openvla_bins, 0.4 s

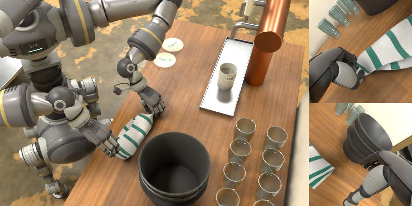R -155 125 993, 2 65 76, 92 28 -26, 79, tips 13 -7 104, 17 85 105, 3 85 105, -11 86 103, -23 83 88. L -14 38 1231, 4 66 75, -84 -38 38, 2, tips 15 -43 96, 17 -54 103, 3 -61 103, -11 -68 102, -23 -68 93. Camera 1869, -1 -65 -76

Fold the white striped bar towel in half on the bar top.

128 128 128 128 128 128 250 128 128 128 128 128 128 128 128 128 128 128 128 128 128 128 131 130 126 128 128 128 85 124 158 141 128 114 133 128 122 131 128 129 127 128 129 127
